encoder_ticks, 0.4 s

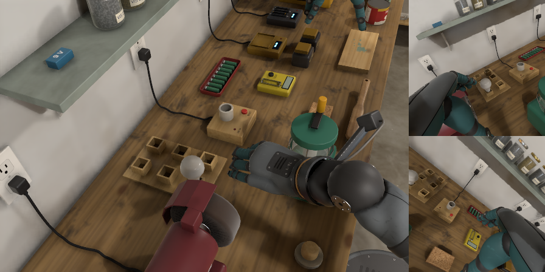R joints 121 42 -74 114 -90 102 -108, 393 -102 341, 0 0 -100, 100 0 0, 96, tips 15 -12 123, 21 106 124, 4 106 125, -13 107 122, -28 104 102. L joints 77 99 -58 114 111 -55 12, 404 299 261, 14 -37 -92, -97 14 -21, 96, tips 15 12 123, 21 -106 124, 4 -106 125, -13 -107 122, -28 -104 102. Torso joints 781. Camera 306 704 786, 34 -61 -72, -90 -42 -7
3423,2522,1200,3348,1029,3212,820,96,15,-12,123,21,106,124,4,106,125,-13,107,122,-28,104,102,2927,3171,1392,3350,3309,1418,2189,96,15,12,123,21,-106,124,4,-106,125,-13,-107,122,-28,-104,102,781

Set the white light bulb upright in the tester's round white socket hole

3424,2523,1202,3350,1031,3213,822,96,15,-12,123,21,106,124,4,106,125,-13,107,122,-28,104,102,2891,2926,1371,3170,3255,1438,2135,96,15,12,123,21,-106,124,4,-106,125,-13,-107,122,-28,-104,102,781
